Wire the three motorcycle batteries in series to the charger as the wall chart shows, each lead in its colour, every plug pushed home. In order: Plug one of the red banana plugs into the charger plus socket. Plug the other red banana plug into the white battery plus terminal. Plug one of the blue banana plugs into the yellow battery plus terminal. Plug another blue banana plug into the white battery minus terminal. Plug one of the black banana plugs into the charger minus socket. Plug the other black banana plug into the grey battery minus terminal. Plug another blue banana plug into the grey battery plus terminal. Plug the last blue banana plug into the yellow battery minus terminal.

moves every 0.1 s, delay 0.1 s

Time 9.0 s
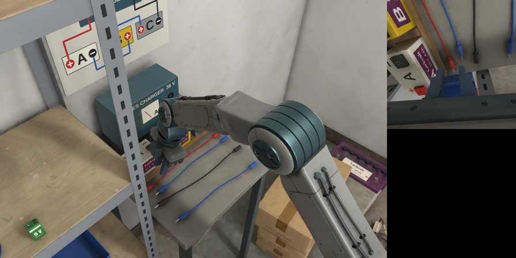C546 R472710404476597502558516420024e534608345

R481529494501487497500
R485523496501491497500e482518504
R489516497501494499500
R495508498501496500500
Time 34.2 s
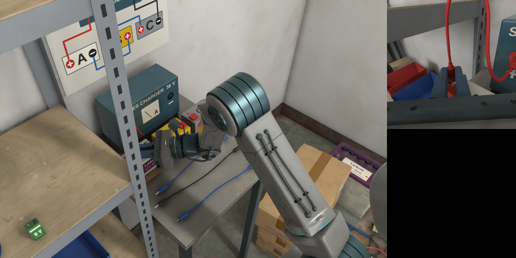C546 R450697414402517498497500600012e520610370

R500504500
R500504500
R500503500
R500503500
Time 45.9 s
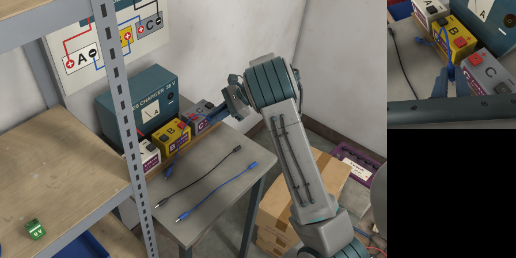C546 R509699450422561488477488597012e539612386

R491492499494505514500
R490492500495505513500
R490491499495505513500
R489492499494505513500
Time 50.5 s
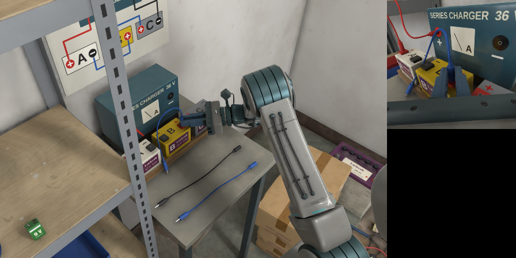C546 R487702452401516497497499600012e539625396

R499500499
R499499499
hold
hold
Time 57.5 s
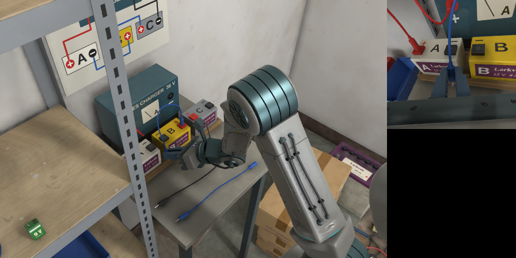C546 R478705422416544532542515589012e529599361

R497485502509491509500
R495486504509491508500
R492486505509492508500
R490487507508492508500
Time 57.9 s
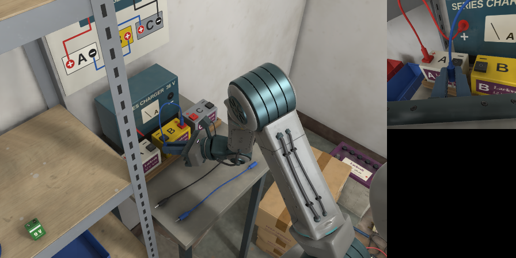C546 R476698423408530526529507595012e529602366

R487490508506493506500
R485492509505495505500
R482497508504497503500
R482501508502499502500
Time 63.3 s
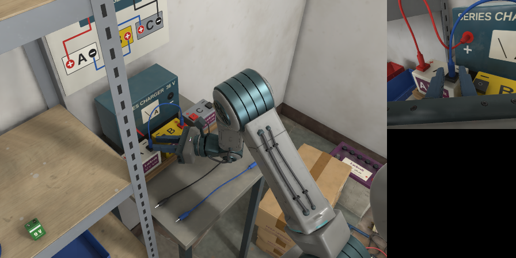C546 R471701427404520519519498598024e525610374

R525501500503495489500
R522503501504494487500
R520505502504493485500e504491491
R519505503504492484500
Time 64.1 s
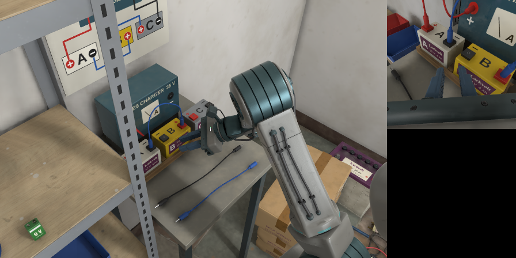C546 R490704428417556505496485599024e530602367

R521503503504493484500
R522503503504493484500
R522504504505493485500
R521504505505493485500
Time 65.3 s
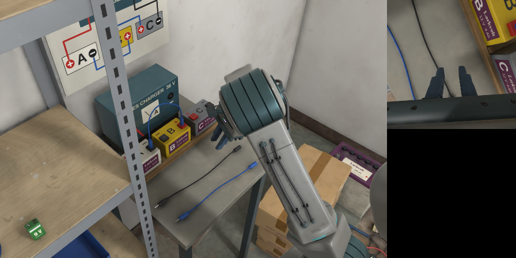C546 R519711435472596500454486588024e523603362

R520510510504493484500
R520510510505493484500e480515499
R520510511505493485500
R518510510504493486500
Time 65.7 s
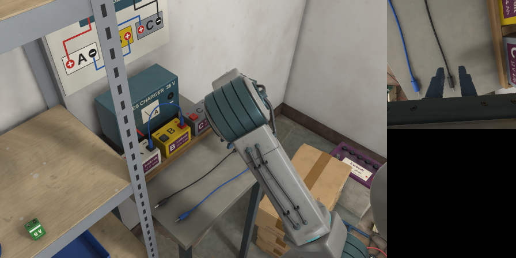C546 R527715438492600504443493582024e517607362

R516509510504494487500
R512509509503496489500
R509508507502497493500
R504505504501498496500
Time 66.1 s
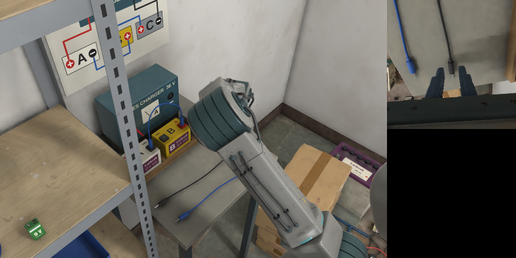C546 R534719442511599508436500577024e511613363

hold
hold
hold
R501502500
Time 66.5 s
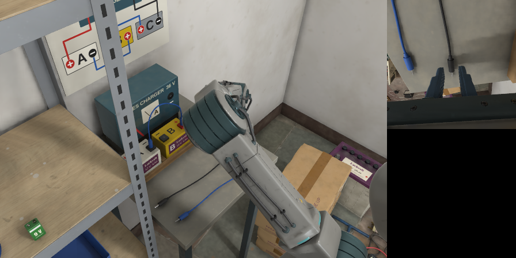C546 R535720443514599509434502576024e509615363

R501504501
R501507501
R502508501
R502510501
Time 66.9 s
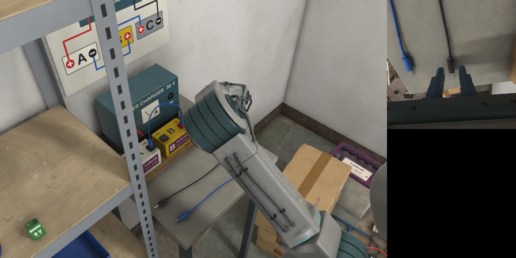C546 R535722444514599509435502576024e509616365

R502511501
R501511501
R501509501
R502507501
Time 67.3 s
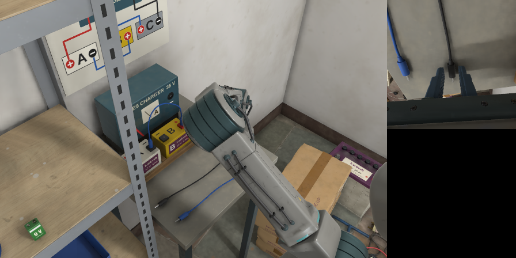C546 R536726444514599509435502576024e509618366

R501505501
hold
R500501500
hold
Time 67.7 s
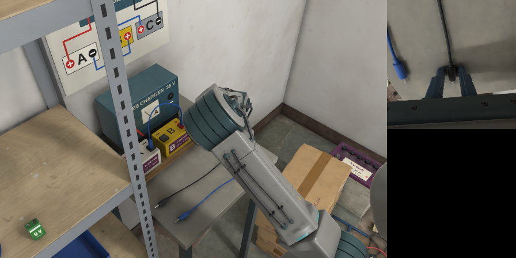C546 R536729444514599509435502576024e509619368

hold
R500500500500500500476
hold
hold
hold
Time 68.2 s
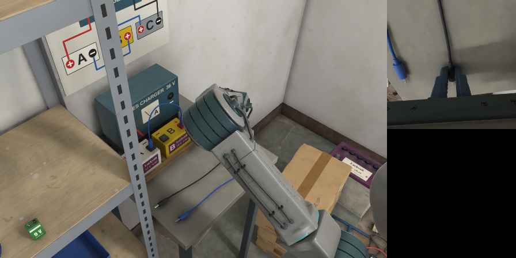C546 R536729444514599509435502576012e509619368

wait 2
R500494500
R500487500
R499481500500499500500
R499478501500497500500
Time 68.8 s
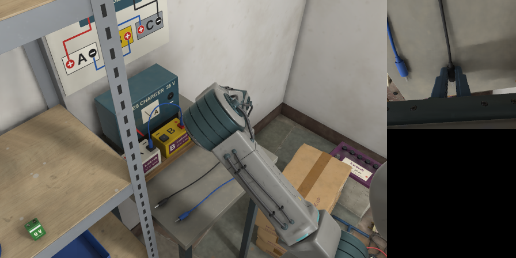C546 R536726444514599509435502576012e509618367

R498480502500493500500
R496483502500490500500e505491494
R495487502500487500500
R494489502500484500500
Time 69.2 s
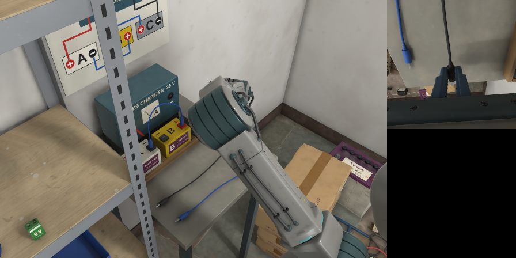C546 R535717445513599511426502567012e512612363

R494491503500483500500
R493491503499483500500
R493491503500484500500
R494491502500484500500
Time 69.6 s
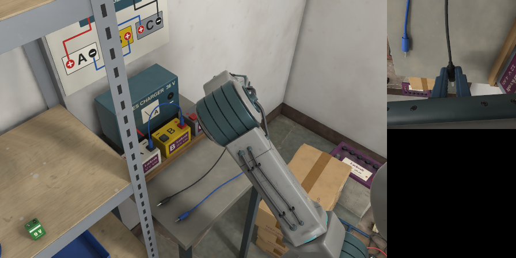C546 R532713446510599514411502546012e517608362

R494491502500483500500
R494491503500483500500
R493491503500484501500
R493491502500484500500e507495499
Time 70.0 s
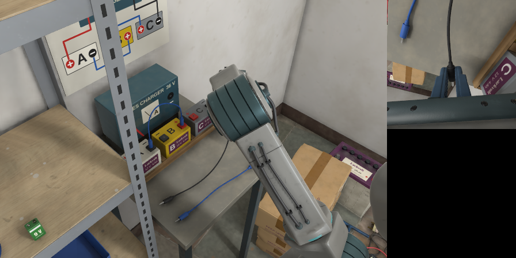C546 R529710447507599516403502526012e520605362

R493491503500483500500
R492491503500483500500
R494491502499484500500
R494491502499484500500
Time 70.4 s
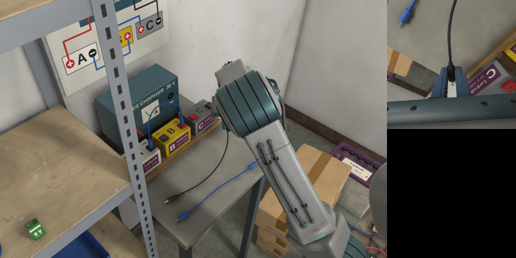C546 R526706448502599517400502501012e524603362

R491491503500483500500
R489492504500483500500
R486492505500483500500
R483493507500484501500
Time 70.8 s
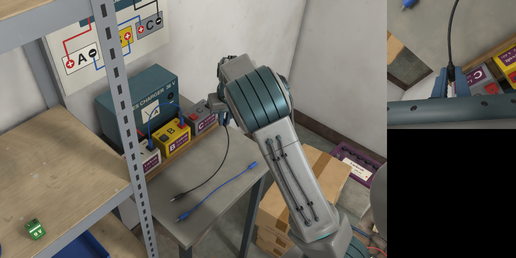C546 R521701450498599516404502473012e528601363

R482493508500484500500
R482493507500483500500
R482493507500483500500
R482493508500484501500e497506507
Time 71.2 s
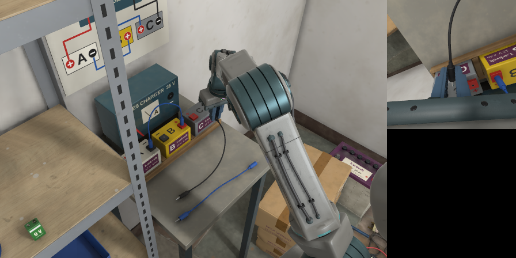C546 R514699452494599515412502452012e528602365

R480494509500485500500
R479495509500486500500
R478496510500489500500
R475497511500493500500
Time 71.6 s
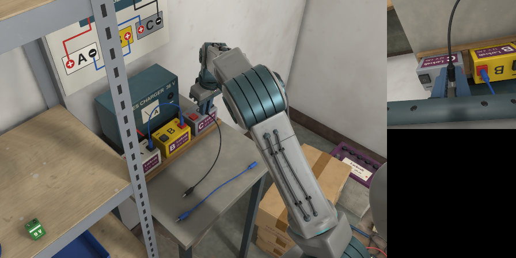C546 R506696456491599513426502433012e527605368

R471500512500496500500
R470501513
R472501514
R475501513
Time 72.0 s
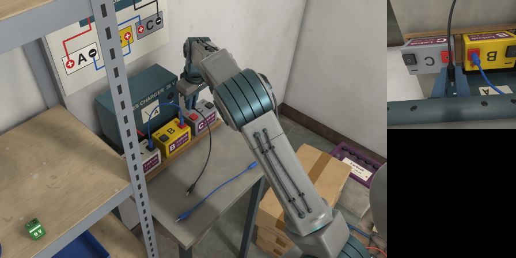C546 R494696461490599512431502428012e522612374

R482501511
R488500509
R494500505
hold
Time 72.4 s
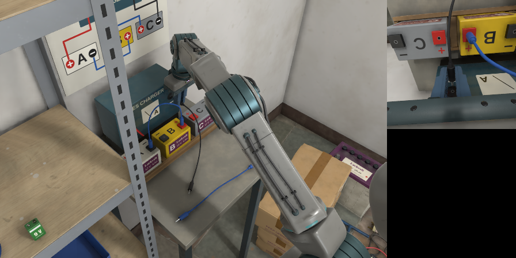C546 R485696467490599512431502428012e519619379

hold
hold
hold
hold
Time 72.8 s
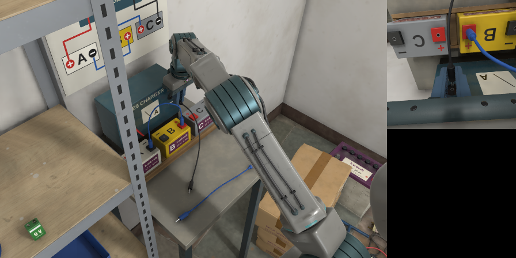C546 R485696467490599512430502428012e519619379

hold
hold
hold
hold
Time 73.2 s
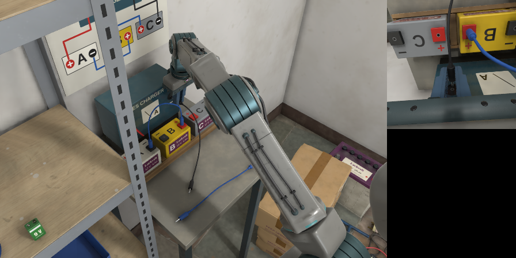C546 R485696467490599513430502428012e519619379

hold
hold
hold
hold
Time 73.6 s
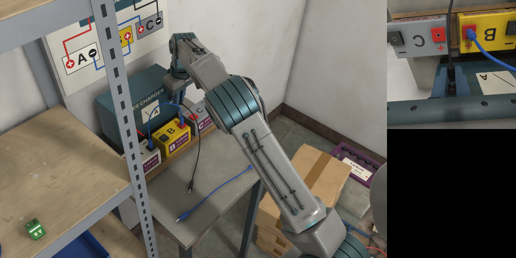C546 R485696467490599513430502428012e519619379

hold
hold
hold
hold
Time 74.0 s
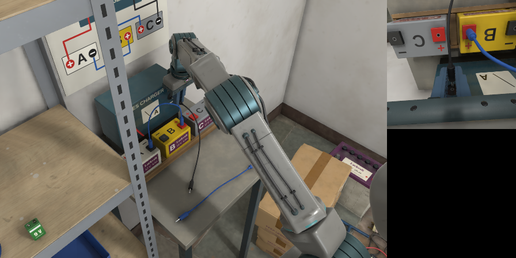C546 R485696467490599513430502428012e519619379

hold
hold
hold
hold
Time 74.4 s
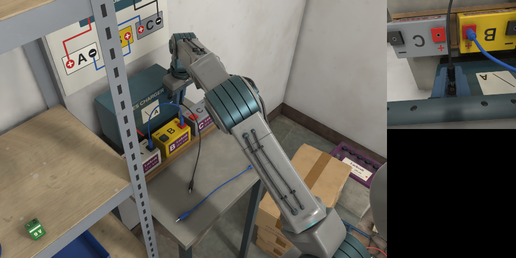C546 R485696467490599513430502428012e519619379

hold
hold
hold
R500499502499500500500
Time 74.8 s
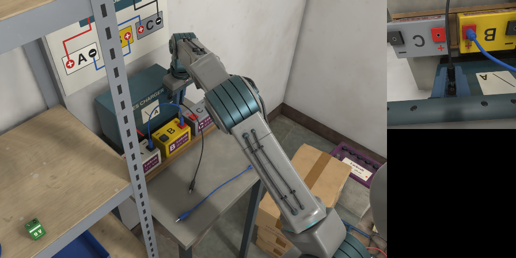C546 R485696467490599513430502428012e519619379

R499499503499500499500
R499500503
R498499503
R498499503
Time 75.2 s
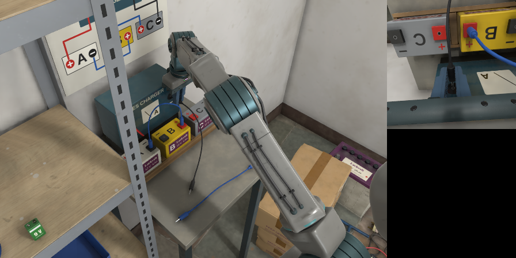C546 R485696468491599512430502428012e519620380

R497500503
R496500502
R497500502
R497500504
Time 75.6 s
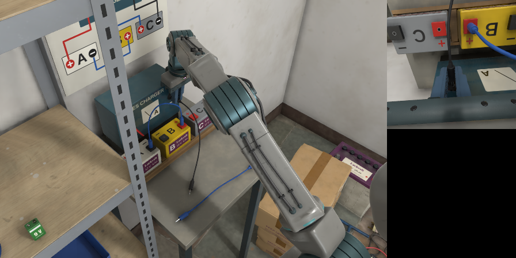C546 R484696469491599511431502428012e518622382

R497499504
R497499504
R497499505
R497499504
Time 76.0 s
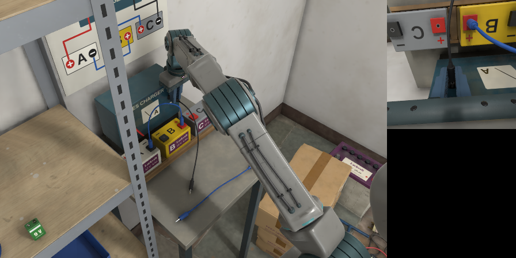C546 R482696470491599511431502428012e518624383

R496499505
R495499506
R495499506
R495499506
